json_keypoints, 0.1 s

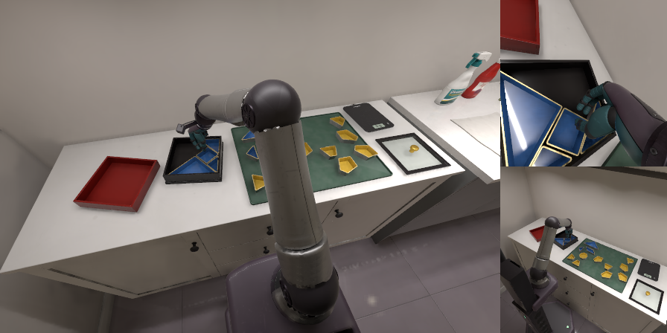R 633 199 62, -15 -8 -99, 82 54 -17, 14, tips 15 32 124, 24 61 125, 6 62 125, -10 41 63, -22 39 57. Base. Camera 18 137 652, 62 -15 -77, -23 -97 0
{"arm": {"points": [651.0, 208.6, 180.2, 619.2, 189.7, 64.8, 647.3, 208.2, 59.0], "thumb": [14.8, 32.3, 123.8], "index": [23.8, 61.3, 125.0], "middle": [6.1, 61.5, 125.0], "ring": [-10.2, 40.9, 62.7], "little": [-21.7, 38.8, 57.3]}, "base": [0.0, 0.0, 0.000]}

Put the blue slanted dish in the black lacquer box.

{"arm": {"points": [639.2, 165.6, 206.4, 613.2, 157.6, 88.3, 645.7, 169.0, 85.4], "thumb": [14.8, 31.6, 123.8], "index": [23.8, 61.4, 124.9], "middle": [6.0, 61.6, 125.0], "ring": [-10.2, 40.9, 64.7], "little": [-20.7, 38.8, 59.3]}, "base": [0.0, -0.1, 0.000]}
